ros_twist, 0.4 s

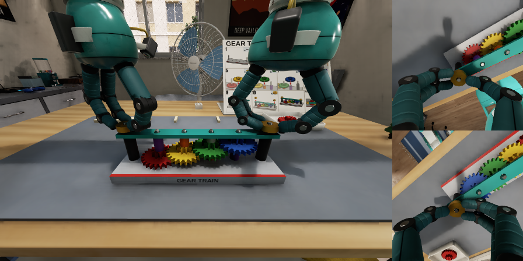R 380 -112 77, 0 0 -100, 53 85 0, 18, tips 0 -22 130, 12 14 131, -12 13 131. L 380 112 80, 0 0 -100, -53 -85 0, 20, tips 0 22 129, 12 -14 131, -12 -15 131. Base. Head 0 26. Camera 191 0 167, 90 0 -44, 0 -100 0

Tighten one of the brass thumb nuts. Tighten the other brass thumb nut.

right_twist: {linear: {x: 0.001, y: -0.006, z: 0.000}, angular: {x: 0.00, y: -0.01, z: -2.21}}
right_gripper: {position: 0.003}
right_thumb: {thumb_x: 0.000, thumb_y: 0.000, thumb_z: 0.000}
right_index: {index_x: 0.000, index_y: 0.000, index_z: 0.000}
right_middle: {middle_x: 0.000, middle_y: 0.000, middle_z: 0.000}
left_twist: {linear: {x: -0.001, y: -0.003, z: -0.001}, angular: {x: 0.00, y: 0.00, z: -2.21}}
left_gripper: {position: 0.005}
left_thumb: {thumb_x: 0.000, thumb_y: 0.000, thumb_z: 0.000}
left_index: {index_x: 0.000, index_y: 0.000, index_z: 0.000}
left_middle: {middle_x: 0.000, middle_y: 0.000, middle_z: 0.000}
cmd_vel: {linear: {x: 0.000, y: 0.000}, angular: {z: 0.000}}
head: {pan: 0.00, tilt: 0.00}
